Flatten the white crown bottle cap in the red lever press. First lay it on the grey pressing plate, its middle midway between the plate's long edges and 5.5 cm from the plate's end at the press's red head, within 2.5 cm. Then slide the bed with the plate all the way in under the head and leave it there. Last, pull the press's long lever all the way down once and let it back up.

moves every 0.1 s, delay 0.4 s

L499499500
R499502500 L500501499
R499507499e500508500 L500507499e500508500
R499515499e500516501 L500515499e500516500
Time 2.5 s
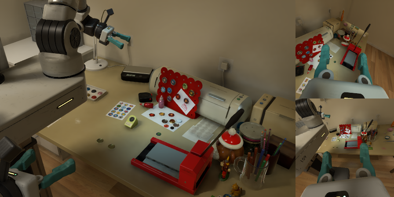C533 R456589340536523590593493465072e399518329 L477604517590536475474497403072e443520489

R500522499e500522500 L499522500e500523501
R500527500e501525497 L499527500e501526504
R500525500e501524498 L499525500e500524503
R499521500e500521500 L500521499e500521500
R499521499e500521500 L500520499e500521500
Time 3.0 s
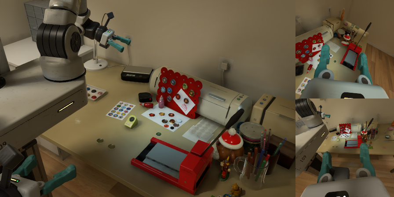C533 R456594340536523590593493465072e399521329 L477609517590536474474497404072e443523489

R499521499e500521500 L499520499e500521500
R500520499e500521500 L499520500e500521500
R500520500e500520501 L500519500e500520499
R499520500e500521501 L500520500e500521499
R499516499e498519503 L499516499e499518496
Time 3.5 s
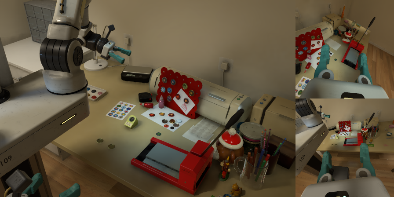C533 R456606340536523590593493465072e400533328 L477622517590536474474497404072e443535490

R499509499e498513503 L499509499e499512496
hold
hold
hold
hold
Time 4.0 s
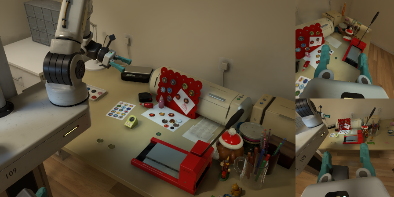C533 R456616340536523590593493465072e399544329 L477631517590536475474497403072e443545490

hold
L506507502497497503500
L514516504494493507492
L525528506490488513500
L533537508488484517485
L538546508487480522500
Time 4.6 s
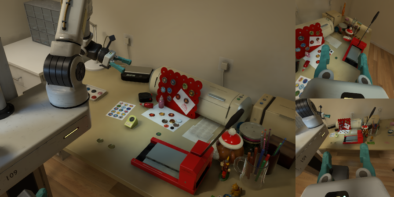C533 R456616340536523590593493465072e399545329 L477631517590536475474497404072e442546489

L539551507489478525488
L539555506493476526500
L537556506498475525493
L537555505504476522500
L536553504509477518493
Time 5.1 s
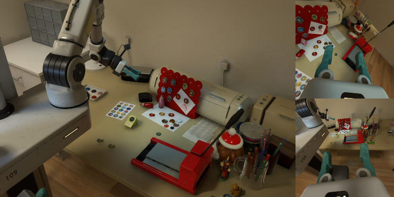C533 R456616340536523590593493465072e399545329 L493650521582556487503473404052e455552490

L537552502512479513500
L539551500514481507496
L539549502514485502500
L536545505513490499500
L530541510509494498500
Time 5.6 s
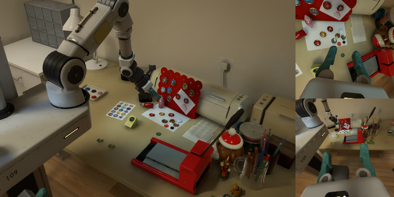C533 R456616340536523590593493465072e399545329 L511676524558580513545481413036e471562488

L524537514
L517529514
L512520510
L506510505
hold
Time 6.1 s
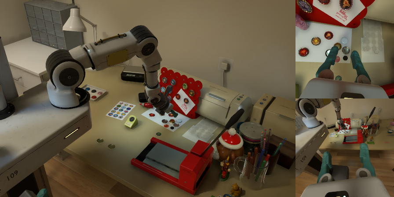C533 R456616340536523590593493465072e399545330 L531703527549577541565500424032e494594476

hold
hold
hold
hold
hold
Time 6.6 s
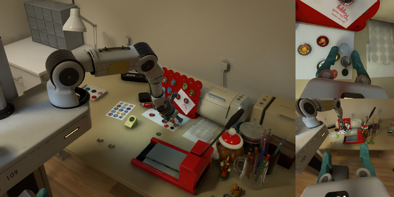C533 R456616340536523590593493465072e399545329 L536711531549577541565500424032e493602476

L498498500
hold
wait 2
L498500507499500499489
L497501513498500498477
L496501516498500498500
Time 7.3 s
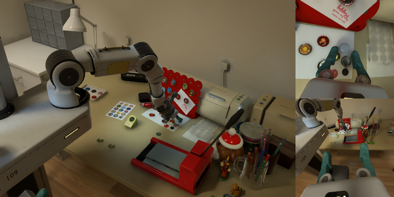C533 R456616340536523590593493465072e399545329 L536711531549577542565500424032e493602476

L496501516498500498468
L497503514498500498500
L498504511498500498500
L498505506
L499504503
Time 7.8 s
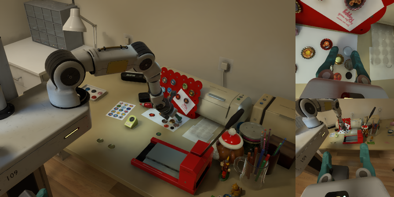C533 R456616340536523590593493465072e399545329 L535711535550577540565498424028e490603481

L499505500
L500504500
L499502500
hold
hold
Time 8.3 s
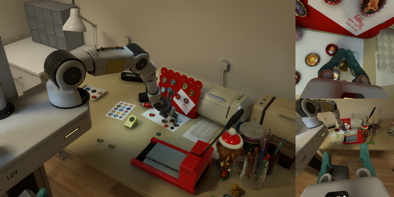C533 R456616340536523590593493465072e399545329 L534714540552577538565494424000e486607486

hold
hold
L499499499
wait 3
L499499499500500500514
L499500499500500500509
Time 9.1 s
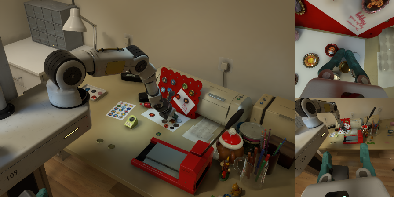C533 R456616340536523590593493465072e399545329 L534715540552577538565494424000e486608486

hold
L499500500
hold
hold
L499501500500500500507
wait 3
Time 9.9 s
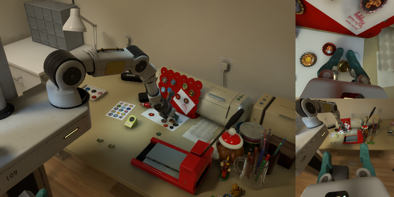C533 R456616340536523590593493465072e399545329 L535715540552576539565494424008e486608486

L499501500500500500508
L499501499501500501500
L500501498501499501507
L501501496501499501500
L501501496501500501507
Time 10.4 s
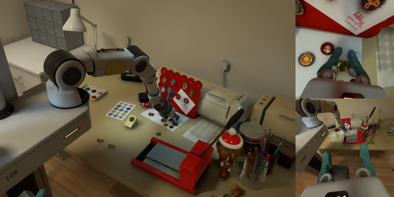C533 R456616340536523590593493465072e399545329 L535715540552576539565495424018e486608486

L501501495
L501501496500500501507
L501500496
L501500497500500500507
L502500496500500500500
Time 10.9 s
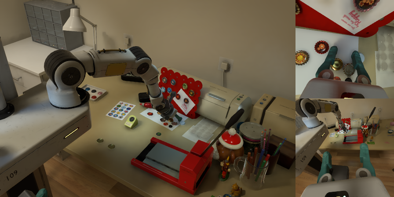C533 R456616340536523590593493465072e399545329 L536715538551576541565498424036e488608483

L502500496500500500507
L502500497
L501500497
L502500497
L502500496
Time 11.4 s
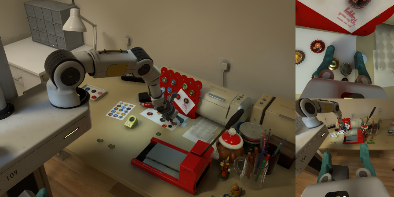C533 R456616340536523590593493465072e399545329 L537715537550576541565498424055e489608481

L502500496
L502496497500500500496
L501490499
L501487498500504500492
L502490494500511500500
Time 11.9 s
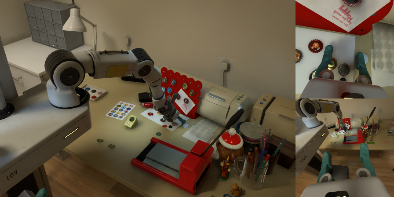C533 R456616340536523590593493465072e399545329 L538715535550576541565498424057e490608480

L504494490500518500493
L505496488500523500500
L506498487500525500494
L506498486500527500500
L505498485500526500495
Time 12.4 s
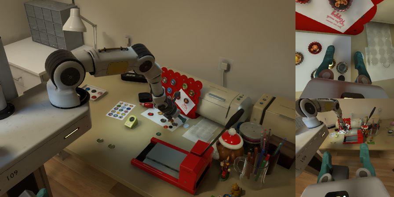C533 R456616340536523590593493465072e399545329 L540711533553577536557499418045e491604480

L504497486500524500500e494504507
L503498489500520499500
L502498492500515499500
L501498495500509500500
L500498497500504500500
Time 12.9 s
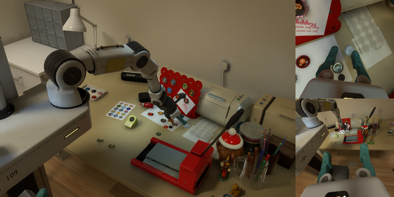C533 R456616340536523590593493465072e399545329 L544711525563577508513500401033e486605487

L499499499500501500503
L499499500500500500503
L499498500500500500503
L499498500500500499503
L499499500500500499503
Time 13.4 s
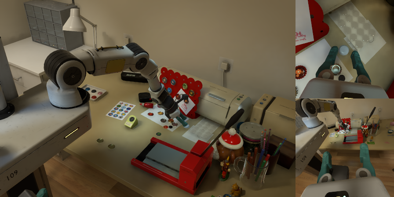C533 R456616340536523590593493465072e399545329 L544711523564577499498500400033e486606487

L499499500500500500495
hold
hold
L498499499500500500505
hold
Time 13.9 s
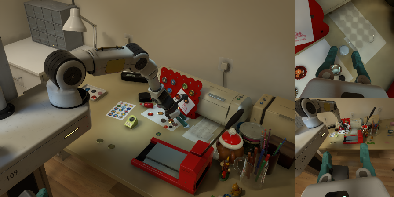C533 R456616340536523590593493465072e399545329 L545711523564577499498500400036e485606487

hold
hold
L505503500500499499500
L511507499
L509509499499499500500
L503507499
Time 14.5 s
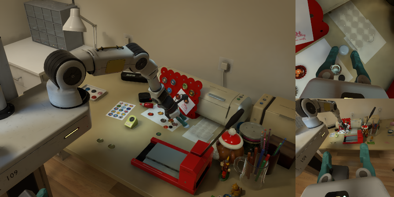C533 R456616340536523590593493465072e399545329 L544711523564577499498500400031e486606487

L499503500
hold
hold
L499499500
hold
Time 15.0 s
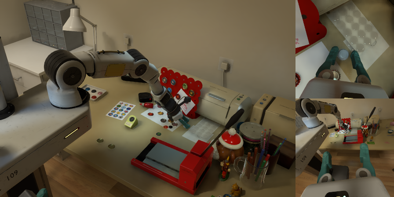C533 R456616340536523590593493465072e399545329 L548714523564577499499499400031e485612485

L499499500500500499496
hold
L499500499
L499503499
L499503500
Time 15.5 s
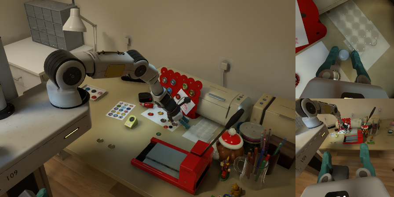C533 R456616340536523590593493465072e399545329 L548715523564577499499499400031e485613485

L499502500
hold
hold
hold
L499502500500500501495
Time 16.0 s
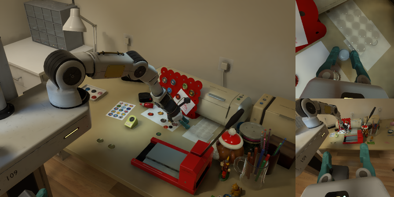C533 R456616340536523590593493465072e399545329 L548715523565576499499500400027e485614485

hold
hold
hold
hold
hold
L498499500
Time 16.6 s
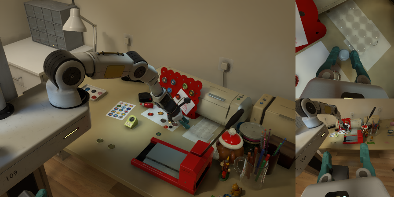C533 R456616340536523590593493465072e399545329 L548715523565576499499500400026e485614485

L498494500
L497486500
L494478499
L493475499
L494478500
L496486500
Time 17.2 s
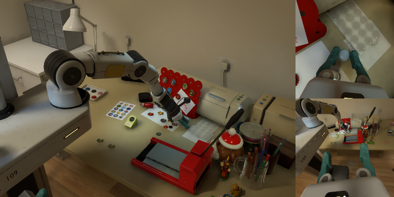C533 R456616340536523590593493465072e399545329 L548715523565576499499500400025e485612485

L497493500
hold
hold
hold
L496496491e499491502
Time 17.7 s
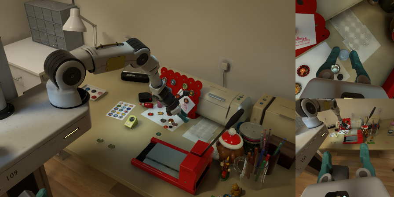C533 R456616340536523590593493465072e399545329 L545705523564576499499500400025e487601486

L492493482500502500500
L487489470500504500500
L484486460500506500500
L482484453500506500500
L482486450499507500500
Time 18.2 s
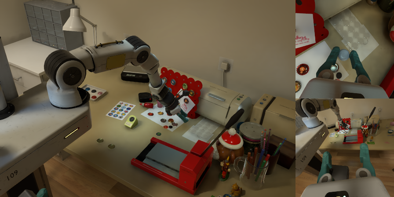C533 R456616340536523590593493465072e399545329 L545704521565576499499500400025e487599486

L483489447499507500500
L485492445499507500500e516487466
L487496445499507500500e521494453
L490500444500507500500e521501446
L492503445500506500500e518507441
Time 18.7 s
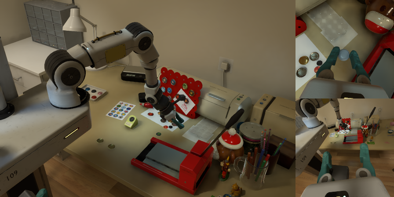C533 R456616340536523590593493465072e399545329 L537698499564576493489500401025e489585481

L492505445500506500500e514510438
L493507450500506500500e508512443
L494509457500505500500e503514451
L496512472e501517464
L498513486500501499500e500519475
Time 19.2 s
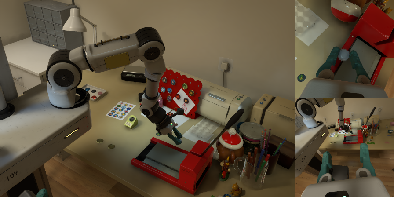C533 R456616340536523590593493465072e399545329 L532697471563576485478499402025e498582458

L499513496e500518485
L499511499e500515490
Re501500499 L499507500e500510494
L499503500500500500515
L498500500500500500513
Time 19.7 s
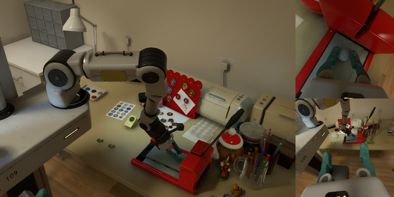C533 R456616340536523590593493465072e399545330 L530703455562576482472499404025e501590436

hold
hold
hold
hold
L499498501
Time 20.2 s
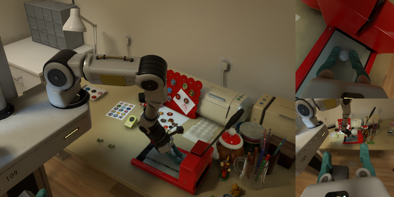C533 R456616340536523590593493465072e399545330 L530706455562576482472499404025e501594433

L498493501e498498491
L495487502e497495486
R499499500 L489484503e497492488
L484483504e498490494
L483486505e499491499
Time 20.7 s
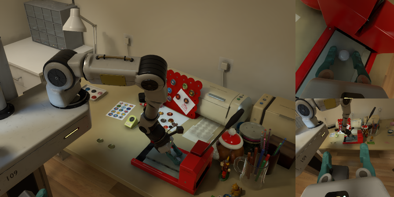C533 R456616340536523590593493465072e399545330 L530705456562576482472499404038e501594433

L487489504e500491502
L492494502e500496501
hold
hold
hold
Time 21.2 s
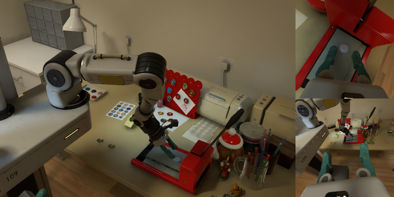C533 R456616340536523590593493465072e399545330 L524697457562576482472500404038e500589429

L491500506502503503493
L481501513503506506481
L470501520504509509500
L463502524505511511470
L459503527506513512500e502510507
L459505527506513513488e502513509
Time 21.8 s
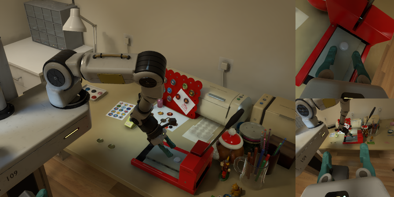C533 R456616340536523590593493465072e399545330 L522697458561577481471500404038e500589429

L464513523506511511500e503518508
L473521518505509509500
L484530510
L496530502501502502500
L509520494
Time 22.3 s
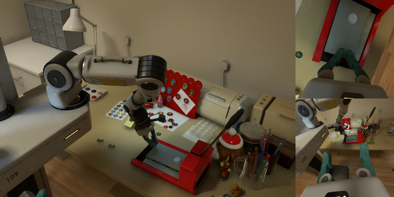C533 R456616340536523590593493465072e399545330 L504699470541589479453501412000e500594432

L517509488
L522502485
L523500484
L524499483
L523499484
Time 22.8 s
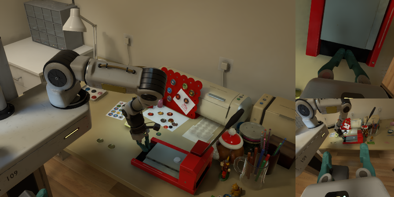C533 R456616340536523590593493465072e399545330 L498712474532593479445500416000e501605435

L521499485
L518499488
L514499490
L511499492
L510499493
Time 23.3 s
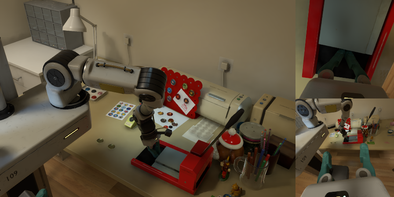C533 R456616340536523590593493465072e399545330 L511712465531593480445500416000e500601429

L508499494
L505499497
hold
hold
hold
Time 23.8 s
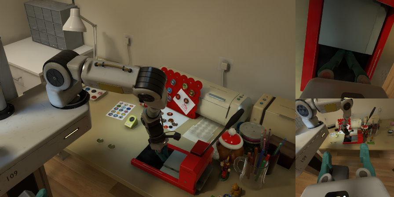C533 R456616340536523590593493465072e399545330 L518712461531593480445500416000e499600427

L496491502500499499500e501491502
L492482505500497497508
L489471504502494494500
L492462498503491491512
L498456491504489488500
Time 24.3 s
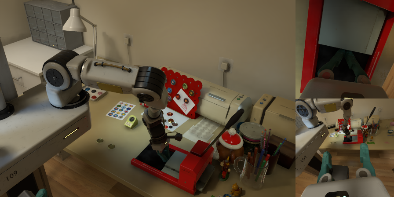C533 R456616340536523590593493465072e399545330 L518712460531593480445500416000e499600426

L504454485504488486507
L507454481504487486500e473469459
L509454480504486486506e465473454
L513454479505486486500
L516454478505487485506e456469465
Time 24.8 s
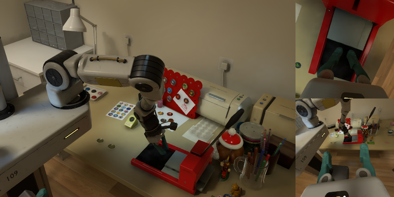C533 R456616340536523590593493465072e399545330 L516697460544589488456510411012e497587421

L520454477505487486500e451473468
L524455476505487486505e445483466
L527457475504487486500e447491470
L530458473504488487505e450500473
L532458473504488487500e451513472
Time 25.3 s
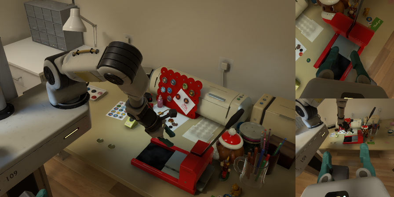C533 R456616340536523590593493465072e399545329 L522674449565576508482525405031e479570401

L532458473504488487505e454525472
L531458473504488487500
L531459474504488487503
L533465479504489487500
L535473486504491489500
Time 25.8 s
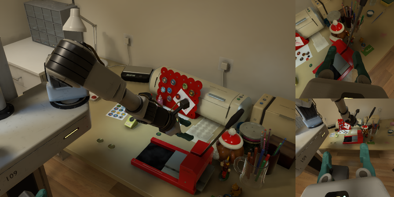C533 R456616340536523590593493465072e399545330 L537652436576559528509533406041e454566387

L535486498503494492500
L532498509502496495500
L528506515501498497500
L524508517500499498500
L520508515500499498500
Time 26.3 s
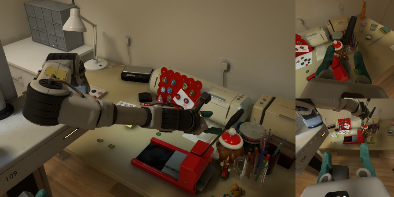C533 R456616340536523590593493465072e399545330 L553634424579541546534535412049e443585378

L517507513
L510504508
hold
hold
L499499502500500500460
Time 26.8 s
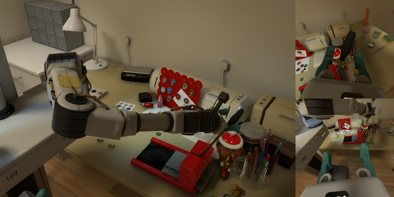C533 R456616340536523590593493465072e399545330 L568636430578536551540534415049e456594380

L499499501500500500460
L500499501500500500460
hold
L499499501500500500474
hold
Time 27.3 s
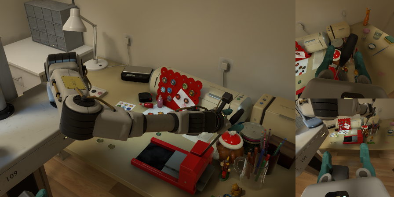C533 R456616340536523590593493465072e399545330 L570637432578535551540534415049e459595381

hold
L498499501
hold
hold
hold
